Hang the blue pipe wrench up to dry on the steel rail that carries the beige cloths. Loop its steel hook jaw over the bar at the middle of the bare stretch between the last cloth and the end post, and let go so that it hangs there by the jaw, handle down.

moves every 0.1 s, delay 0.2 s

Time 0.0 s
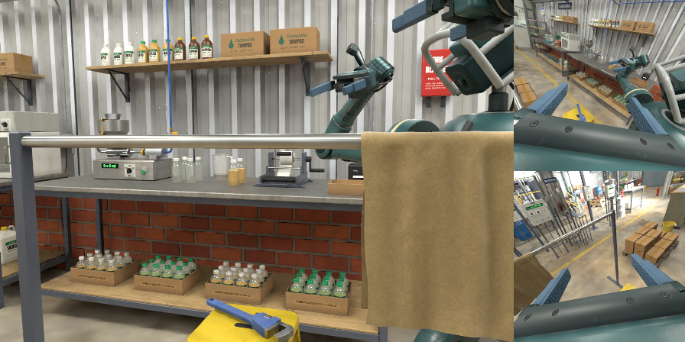C506 R546478521421533448444497583110e562517591 L568464420462512592592503538110e617525355

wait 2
R498500499501499500500
R495501499503497499500
R491502498505496498500
R488503497506494497500
R484503496507492497500
R480505495509490497500
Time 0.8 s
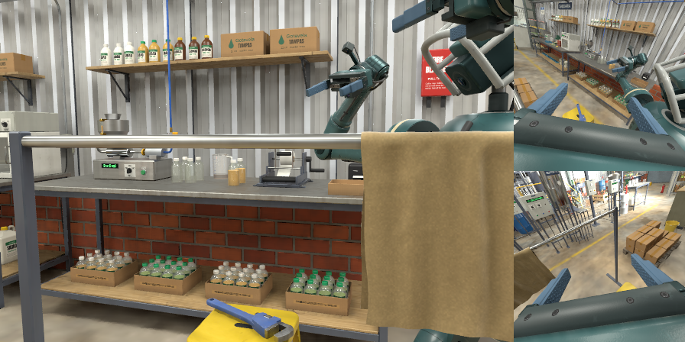C506 R543479520424537447440493580110e562517591 L568464420462512592592503538110e617525355

R476508494510489497500e494504496
R472511494510488496500e491505494
R468514493510486496500e489506494
R464519493511484496500e490507495
R461525492511483497500
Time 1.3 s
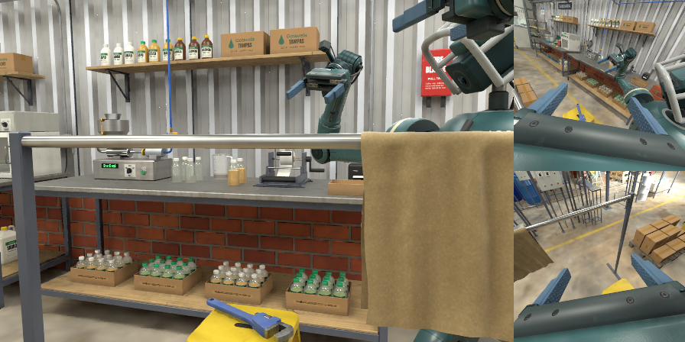C506 R530484517439552440425485564110e559519589 L568463420462512592592503538110e617525355

R459531492511483497500e491509494
R457538492510483497500e493507494
R456545493510482497500e492509494
R457553494509481497500e492509493
R460561496509481498500e493512493
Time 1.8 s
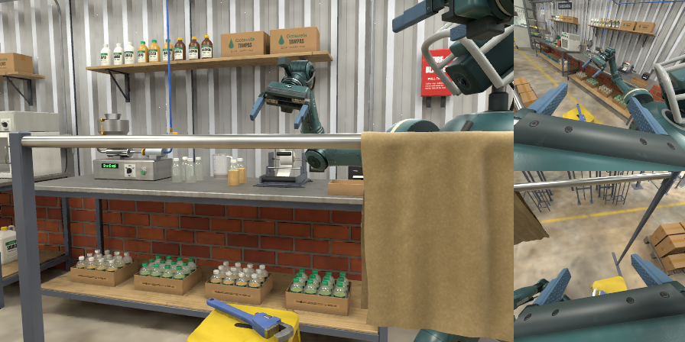C506 R508501513464568437407481533110e554523585 L568463420462512592592503538110e617525355

R464567498508482498500e494512493
R468574501508482498500e494511493
R473578504508482499500e495513493
R480581508508482499500e495512493
R487582511507482499500e496510494
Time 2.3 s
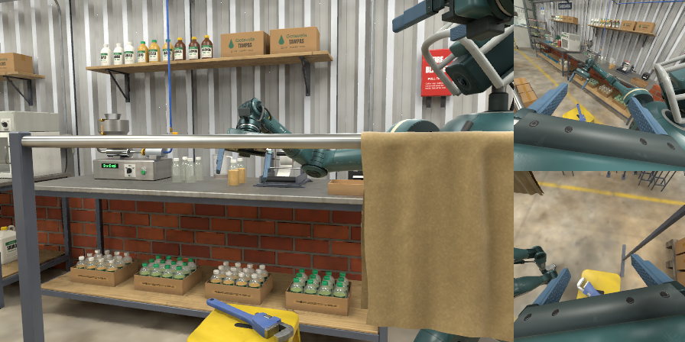C506 R488538512490580440401484495110e549529581 L568464420462512592592503538110e617525355

R494579515507482500500e498511495
R500577518507483500500e498511495
R504573520507484499500e498511494
R508567522507484499500e498510494
R511561523506485499500e498509495
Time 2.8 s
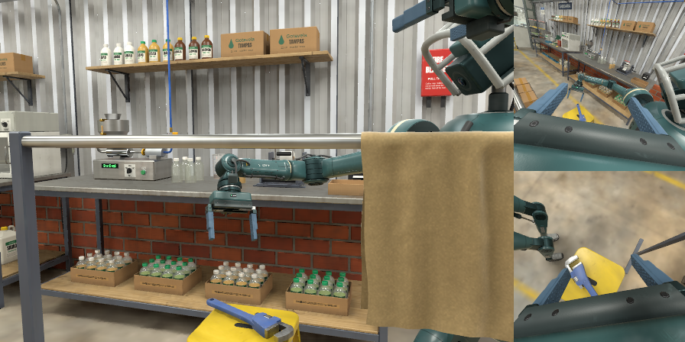C506 R485581520511587452409489460110e547536577 L568464420462512592592503538110e617525355

R512554524505486499500e500509496
R513547523505487499500e500509496
R513539521504489499500e500506497
R512531519504491499500e500504498
R510524516503492500500e500504499
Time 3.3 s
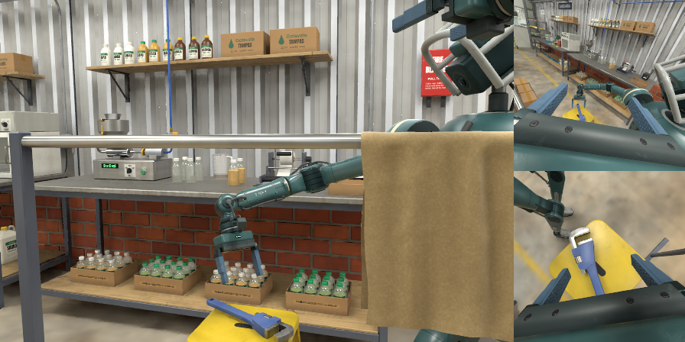C506 R491611533525591465423497436110e547541574 L568464420462512592592503538110e617525355

R507517511502494500500e500503499
R504510507
R502504503501499500500
hold
hold
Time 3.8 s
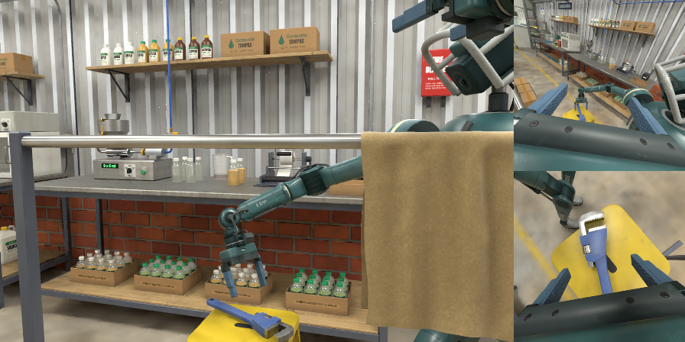C506 R495621539529591472430500428110e547543574 L568464420462512592592503538110e617525355

R503510499
R506521497
R508529495
R509532493500499500486
R509531492
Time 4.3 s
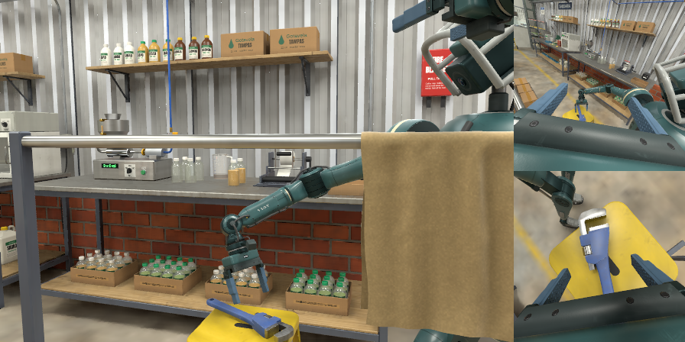C506 R497627539529592472431500428110e547545573 L568464420462512592592503538110e617525355

R509527492500500500500
R507521494
R505515495
R502508498
hold
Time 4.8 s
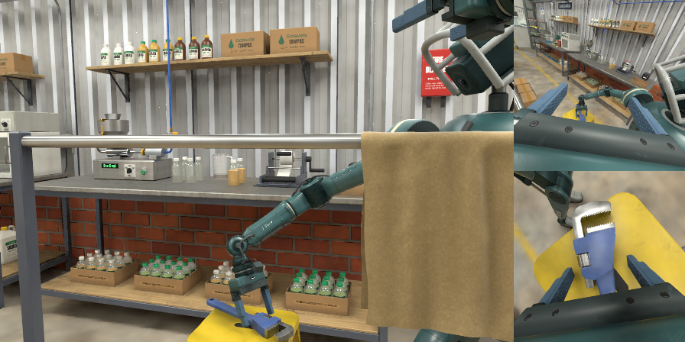C506 R502641535529592472432500427096e547552569 L568464420462512592592503538110e617525355

hold
R500499500500500500460
R500499500500500500460
R500500500500500500460
R500500500500500500460
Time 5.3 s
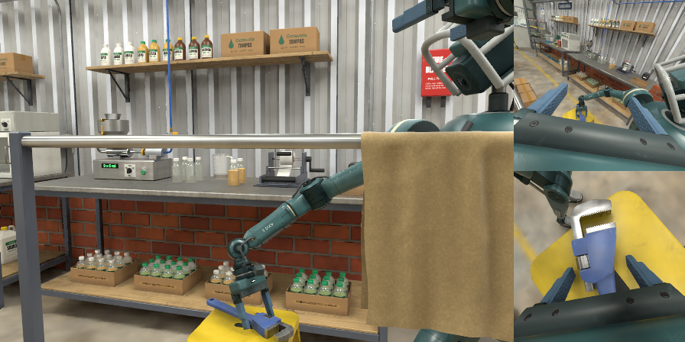C506 R502643535529592472432500427088e547553568 L568464420462512592592503538110e617525355

R500500500500500500460
R500500500500500500490
R500499500500500500490
R500492500500500500490
R500483500
R499471500
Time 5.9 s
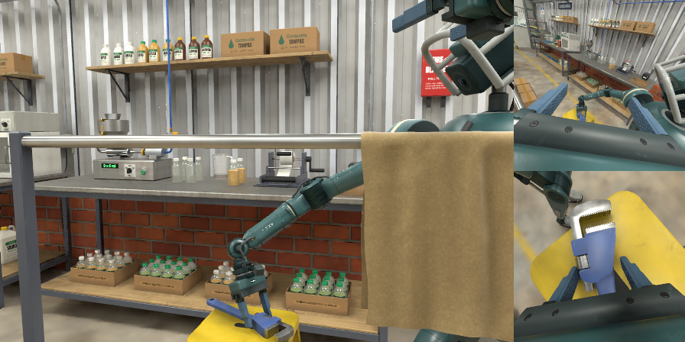C506 R502643534529592472431500427074e547553568 L568464420462512592592503538110e617525355

R499462501
R499463501
R499469500
R500482499
hold
